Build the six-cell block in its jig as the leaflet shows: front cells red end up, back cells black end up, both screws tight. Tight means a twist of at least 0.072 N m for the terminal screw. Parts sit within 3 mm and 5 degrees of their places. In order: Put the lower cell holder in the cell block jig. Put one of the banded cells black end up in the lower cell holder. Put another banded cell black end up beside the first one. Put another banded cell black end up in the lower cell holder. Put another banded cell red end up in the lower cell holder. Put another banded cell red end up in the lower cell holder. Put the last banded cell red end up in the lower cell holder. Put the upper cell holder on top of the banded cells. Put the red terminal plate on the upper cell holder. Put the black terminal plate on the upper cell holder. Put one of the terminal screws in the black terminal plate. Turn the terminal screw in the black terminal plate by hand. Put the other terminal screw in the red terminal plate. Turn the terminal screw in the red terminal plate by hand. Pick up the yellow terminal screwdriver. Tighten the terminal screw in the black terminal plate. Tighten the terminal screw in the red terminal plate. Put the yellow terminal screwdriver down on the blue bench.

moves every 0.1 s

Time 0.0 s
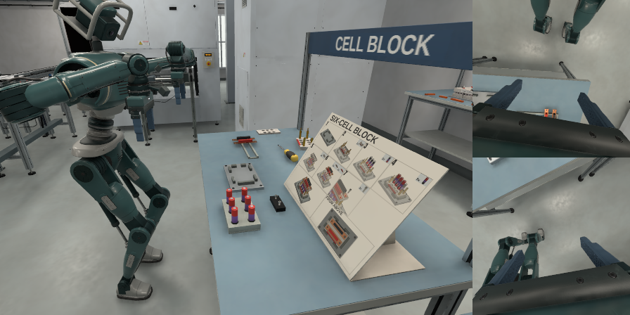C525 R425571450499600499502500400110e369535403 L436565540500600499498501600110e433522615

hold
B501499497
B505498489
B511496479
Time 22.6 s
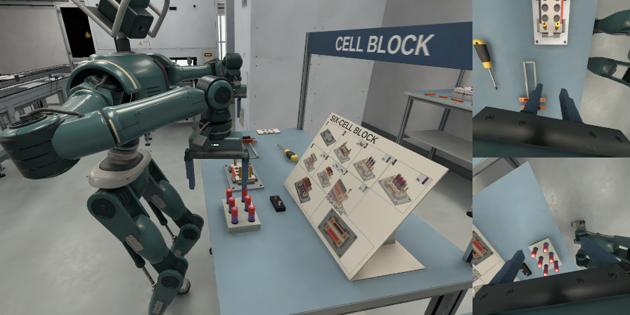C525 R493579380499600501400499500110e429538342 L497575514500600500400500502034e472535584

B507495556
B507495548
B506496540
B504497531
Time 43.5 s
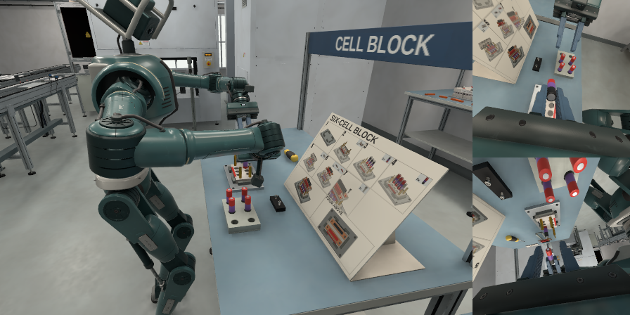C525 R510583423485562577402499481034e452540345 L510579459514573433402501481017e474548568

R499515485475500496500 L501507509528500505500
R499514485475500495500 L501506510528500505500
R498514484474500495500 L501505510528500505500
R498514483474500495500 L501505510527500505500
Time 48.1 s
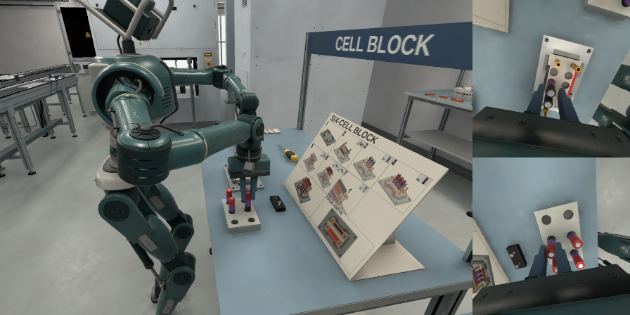C525 R509605407499600501402499482017e461546349 L511603466501600500402501482027e484537537

R499466502505500501500 L499472499495500500507
R499462505510500502500 L500473498490500498500
R500464509515500503500 L499478496484500497500
R500471515521500504500 L499484493479500496500
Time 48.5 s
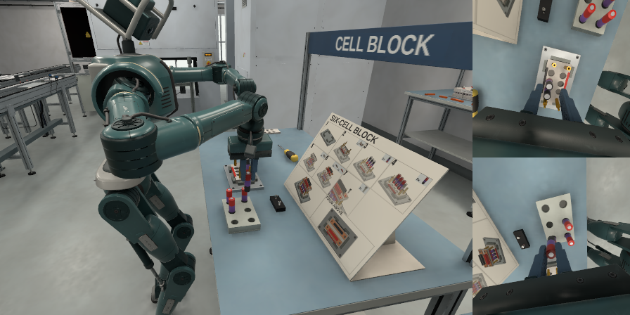C525 R509591409497599515402500482017e458541347 L510593465504599485402501481034e483534545

R501479520525500505500 L499488492475500496500
R501486523526500505500 L499489492474500496500
R501489525527500505500 L499488492473500496500
R500490525527500505500 L499487493473500495500
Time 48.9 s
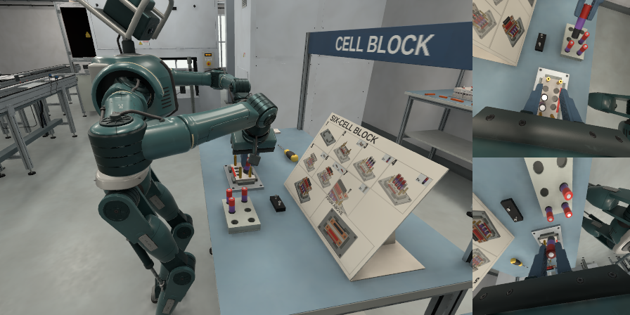C525 R509584419489585551402499481017e454540346 L510588462510585449402501481034e478543561

R501489524527500505500 L499487493473500495500
R501489524526500504500 L498486493474500495500
R501488524526500505500 L498486494474500495500
R501488523527500505500 L498485495474501495500
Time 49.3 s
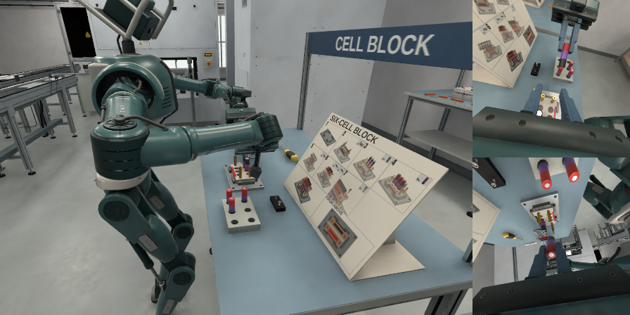C525 R509578431483553583402499481017e454541346 L509580459517553417402501481034e470556572

R501488522527500505500 L498485495473501496500
R501487521526500505500 L498485495473500496500
R501487519525500505500 L498485496475500495500
R502488517523501504500 L498486497477500496500
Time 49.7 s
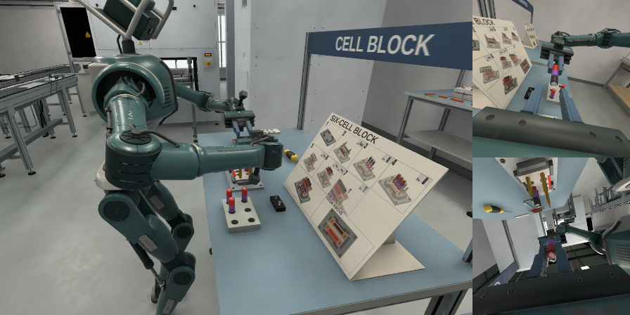C525 R510573440481516597402500481017e457547347 L508573457519517403402501481034e460573575

R501491514519501503500 L499489498481500497500
R501494509513500502500 L499493499487500498500
R500497505507500501500e505503503 L499496499493500498500
hold
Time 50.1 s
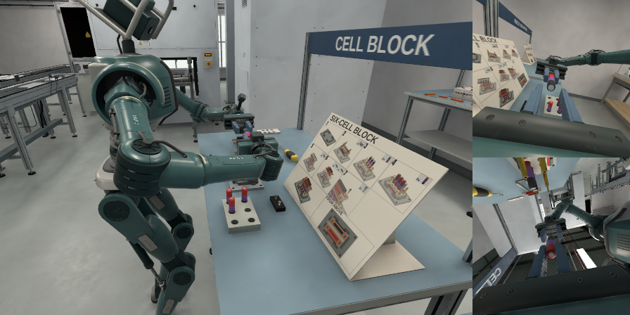C525 R510571443481499598402500481017e459551349 L508571457519500402402501481034e452586570

R500499500
hold
hold
hold
L501500496
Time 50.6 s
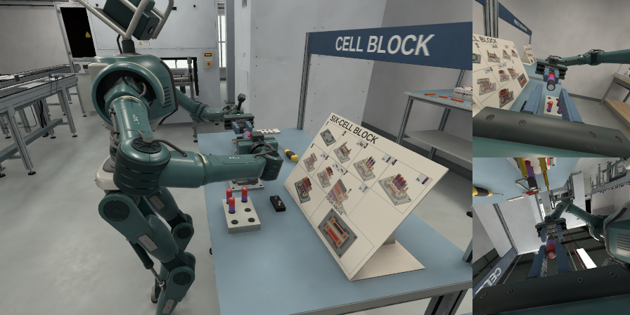C525 R510571443481499598402500481017e459551349 L508571456519500402402501481034e452586570

L502500492
L503500486
L503500482
L503500484
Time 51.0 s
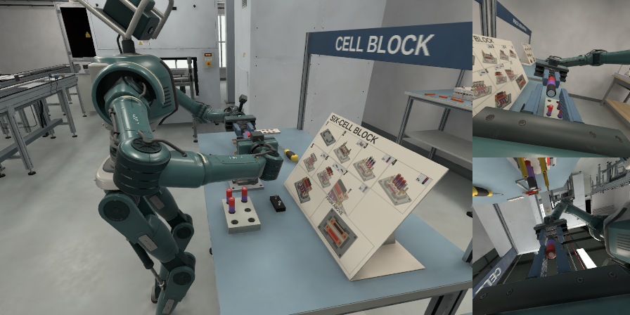C525 R510571443481499598402500481017e459551349 L509571450519500402402501481034e456586566

L502500489
L501500495
hold
hold
